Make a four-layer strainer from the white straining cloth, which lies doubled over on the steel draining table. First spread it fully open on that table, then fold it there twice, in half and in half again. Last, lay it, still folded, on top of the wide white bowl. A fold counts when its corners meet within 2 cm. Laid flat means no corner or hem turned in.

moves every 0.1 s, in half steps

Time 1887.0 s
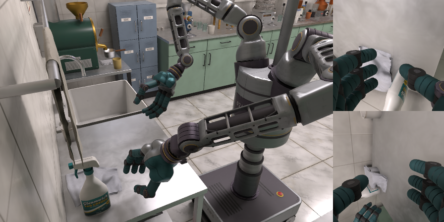C531 R470663532433556451545583534087t500441732i537557735m500556735r463557735e517518632 L473681423443578526524546414052t500541732i537460734m500460734r463460734e622566394

R496504401503506497500 L596476509512480510500
R495506393504506495500 L595480513512482510500
R495506390504506495500 L588482515511484509500
R492506390504506495500 L582486518509484508500
R490506393504506495500e487512390 L575486520508484507500
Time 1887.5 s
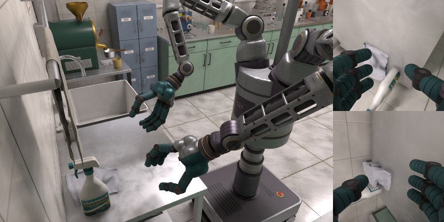C531 R467666504432559456549581533087t500441732i537557735m500556735r463557735e509522607 L496676425430568520533556424069t500550732i537453734m500453734r463453734e636540395

R487506393502506494500e492510393 L571486522509486505500
R487508393502506494500 L567490521507488504500
R487508393504506495500 L561492516507488504500
R482508399504504495500 L548492515505490504500
R474508408502504494500 L535494512503492503500
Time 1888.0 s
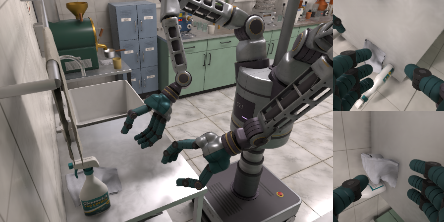C531 R462670476433563461554578533087t500441732i537557735m500556735r463557735e508527581 L512674427424563514539562432069t500550732i537453734m500453734r463452734e635524401

R469508423502504494500 L518494510
R467508434501504496500 L505496507
R466510441501504496500 L499496504501502498500
R463512444501504496500
R463512444500504497500
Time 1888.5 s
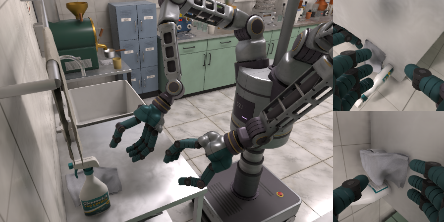C531 R453674458434567466559574532087t500441732i537557735m500556735r463557735e510532565 L513674428424563514540563433069t500550732i537453734m500453734r463452734e636523401

R462512449500504497500
R461514450501502498500
R458514453501502498500
R457516458500502497500
R453516462500504497500
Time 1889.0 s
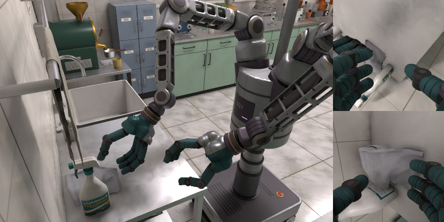C531 R442679445435570469562572531087t500441732i537557735m500556735r463557735e511540553 L513674428424563514540563433069t500550732i537453734m500453734r463452734e636523401

R451516465500504497500
R454514471e507538461
R469508487e504526477
R489498498499500502500e500514494
hold
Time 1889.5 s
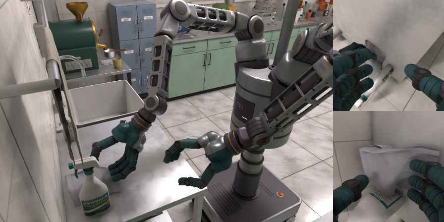C531 R434682439436571471564570531087t500441732i537557735m500556735r463557735e513546545 L513674428424563514540563433069t500550732i537453734m500453734r463452734e636523401

hold
hold
hold
R499496504
L499496504
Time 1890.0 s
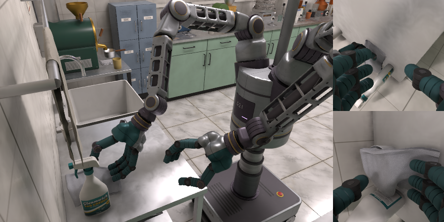C531 R434682439435571471564571531087t500441732i537557735m500556735r463557735e512546546 L513674428424563514540563433069t500550732i537453734m500453734r463452734e636523401

hold
hold
hold
R490504499504500493500t500494500i500505500m500505500r500505500
R481508494506500487500t500489500i500511500m500511500r500511500
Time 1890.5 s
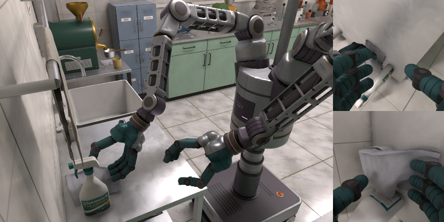C531 R433684439438573472566568532092t500439732i537559735m500559735r463559735e512546545 L513674428424563514540563433069t500550732i537453734m500453734r463452734e636523401

R477508490507500485500t500489500
R481506491506500487500m500507500
R485506493504500490500
R490508496502500491500 L502496504
R493508499
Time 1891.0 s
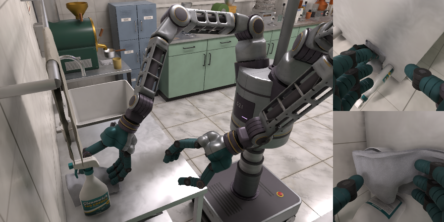C531 R428687437446581476573559535109t500430732i537567735m500567735r463567735e513552542 L513674428424563514540563433069t500550732i537453734m500453734r463452734e636523401

R497508500
R500510503500500500500
R500510503
R500508503
R502508504
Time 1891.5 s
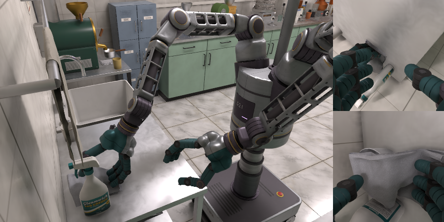C531 R428691436447581476573559535109t500430732i537567735m500567735r463567735e513555541 L513674428424563514540563433069t500550732i537453734m500453734r463452734e636523401

R502506504
R503504503
R503502503
hold
Rm500501500r500501500
hold
Ri500501499m500502500r500502500
hold
R503500503
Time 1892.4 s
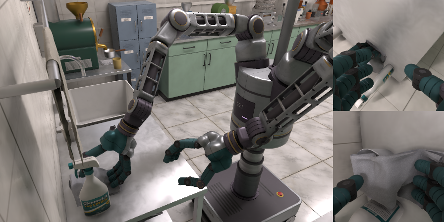C531 R428692437447581476573558535109t500430732i537567734m500567734r463567735e512556541 L513674428424563514540563433069t500550732i537453734m500453734r463452734e636523401

R512500508i500501500
R522500514r500503500
R527500518m500503500e503488500
R530500518e505486497
R528500516
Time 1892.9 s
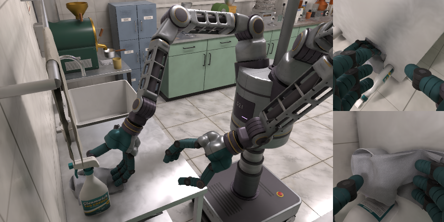C531 R433692439446581475573559535109t500430732i537568734m500567734r463567735e513552542 L513674428424563514540563433069t500550732i537453734m500453734r463452734e636523401

R528500516
R527500518i500501501m500504501r500504500
R527500518
R527500518
R525500517m500504500
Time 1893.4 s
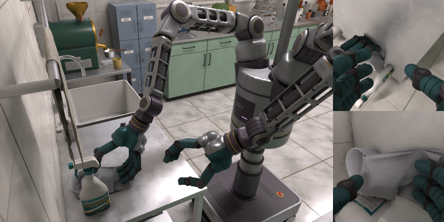C531 R439691443446581476573559535109t500430732i537567735m500567735r463568734e513547544 L513674428424563514540563433069t500550732i537453734m500453734r463452734e636523401

R518500513
hold
R503502503
hold
hold
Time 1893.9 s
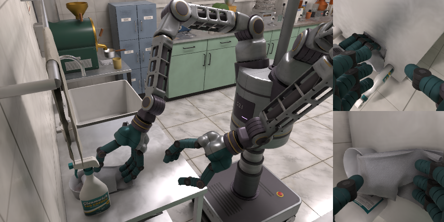C531 R441692444447581476573559535110t500430732i537568735m500568735r463568734e513546544 L513674428424563514540563433069t500550732i537453734m500453734r463452734e636523401

hold
R511500509m500504500
R519500514i500501499
R525500517
R525500517
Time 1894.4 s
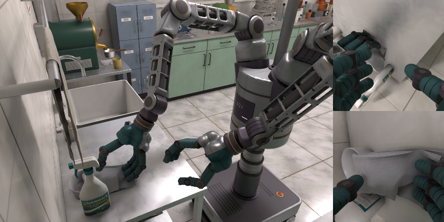C531 R444691445446581476573559535110t500430732i537568734m500568735r463568734e513544545 L513674428424563514540563433069t500550732i537453734m500453734r463452734e636523401

R524500518
R524500518500500500500i500500501r500502501
R524502518
R524502518
R524502518r500502500
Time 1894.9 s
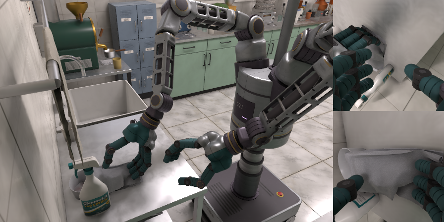C531 R450691449446581475573559534110t500430732i537568735m500568734r463568735e513541548 L513674428424563514540563433069t500550732i537453734m500453734r463452734e636523401

R525500517
R524500518i500501499
R522500517
R515500510m500503500
hold
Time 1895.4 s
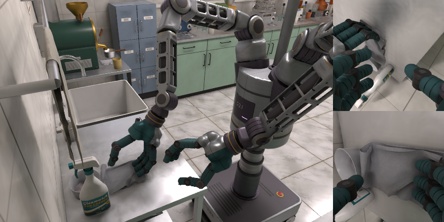C531 R455691452446581476573559534110t500430732i537568734m500568734r463568735e513539549 L513674428424563514540563433069t500550732i537453734m500453734r463452734e636523401

R503500503
hold
hold
hold
R511500512
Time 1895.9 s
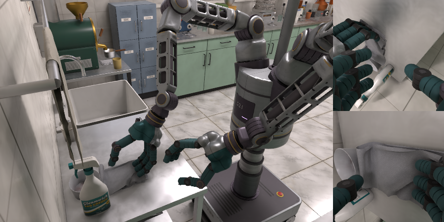C531 R455692452447581476573559535110t500430732i537568734m500568734r463568735e513539549 L513674428424563514540563433069t500550732i537453734m500453734r463452734e636523401

R520500520
R527500524r500503500
R527500524
R527500524
R526500525
